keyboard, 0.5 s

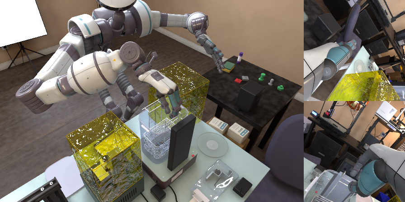R 74 585 582, 24 93 -27, 63 -37 -69, 16, tips 22 40 153, 30 76 155, 6 76 155. L 283 646 1042, -46 25 -85, -82 -49 30, 35, tips 72 -128 91, 38 -177 120, 6 -189 125. Camera 934, 0 68 74, 100 -1 0

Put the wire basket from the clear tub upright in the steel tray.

R> d4 f5 s5 x1 L> x1
